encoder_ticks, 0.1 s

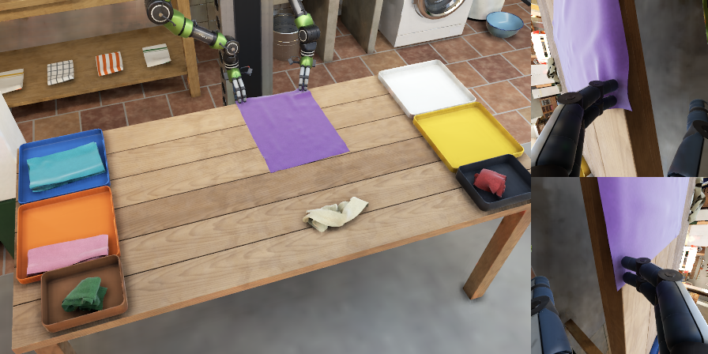R joints -87 -33 90 -15 -57 93, 218 -125 5, 79 3 -61, 61 2 79, 91, tips 0 -97 132, 12 11 147, -12 11 147. L joints 11 -40 92 12 -43 -47, 228 164 6, 70 -37 -61, -54 29 -79, 90, tips 0 97 132, 12 -10 147, -12 -10 146. Torso joints 811. Base. Camera 1872 -564 1393, -64 21 -74, 32 95 0
1057,1672,3069,1883,1404,3107,91,0,-97,132,12,11,147,-12,11,147,2178,1592,3091,2179,1560,1510,90,0,97,132,12,-10,147,-12,-10,146,811,0,0,2048

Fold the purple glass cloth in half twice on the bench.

1050,1671,3070,1884,1403,3113,90,0,-97,132,12,10,146,-12,10,146,2178,1592,3090,2179,1560,1511,89,0,97,133,12,-9,147,-12,-10,146,810,0,0,2048
